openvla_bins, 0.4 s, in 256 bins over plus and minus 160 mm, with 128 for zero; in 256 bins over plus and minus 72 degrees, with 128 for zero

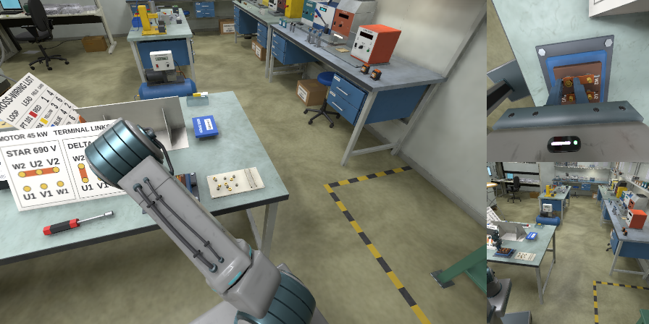R -332 95 858, 0 73 68, -22 -66 72, 21. Base. Camera 723, 0 -73 -68

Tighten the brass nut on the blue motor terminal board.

128 127 127 128 61 66 49 128 128 128
